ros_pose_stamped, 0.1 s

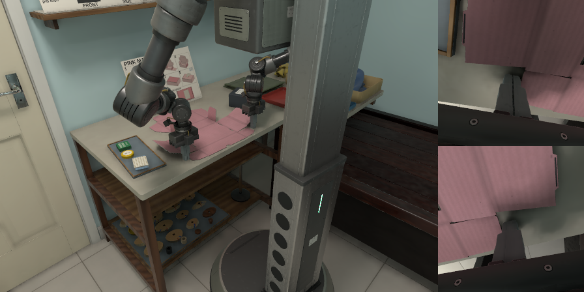R 356 -195 17, 0 0 -100, 7 -100 0, 0. L 329 199 16, 0 0 -100, 7 -100 0, 0. Base. Camera -575 685 676, 69 -50 -52, -60 -80 -3
right_pose: {position: {x: 0.3559, y: -0.1948, z: 0.0166}, orientation: {x: 0.999, y: 0.034, z: 0.002, w: 0.002}}
right_gripper: {position: 0.0000}
left_pose: {position: {x: 0.3287, y: 0.1988, z: 0.0157}, orientation: {x: -0.999, y: -0.034, z: -0.002, w: 0.001}}
left_gripper: {position: 0.0000}
base: {forward: 0.0000, left: 0.0000, turn_left: 0.000}

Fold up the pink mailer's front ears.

right_pose: {position: {x: 0.3559, y: -0.1938, z: 0.0104}, orientation: {x: 0.999, y: 0.036, z: 0.000, w: 0.002}}
left_pose: {position: {x: 0.3278, y: 0.1987, z: 0.0096}, orientation: {x: -0.999, y: -0.035, z: -0.002, w: 0.001}}
left_gripper: {position: 0.0050}
base: {forward: -0.0001, left: 0.0000, turn_left: -0.001}
